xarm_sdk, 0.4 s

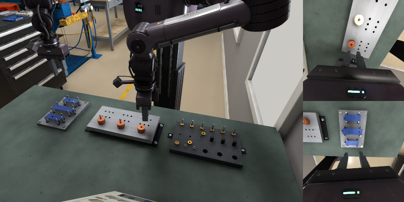R 403 -284 183, 0 0 -100, 34 -94 0, 34. L 396 132 114, 0 0 -100, -90 -43 0, 18. Base. Camera 824 395 571, -69 -38 -61, -49 87 0
right.set_servo_cartesian([402.8, -283.9, 182.6, -179.9, 0.1, 19.9])
right.set_gripper_position(265)
left.set_servo_cartesian([396.3, 132.3, 113.9, -179.9, 0.0, -64.5])
left.set_gripper_position(139)
base.move(0.0, 0.0, 0.0)

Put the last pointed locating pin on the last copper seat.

right.set_servo_cartesian([402.8, -283.0, 183.1, -180.0, 0.1, 19.9])
left.set_servo_cartesian([367.8, 209.5, 114.2, -179.9, 0.0, -49.9])
base.move(-0.1, 0.1, 0.0)
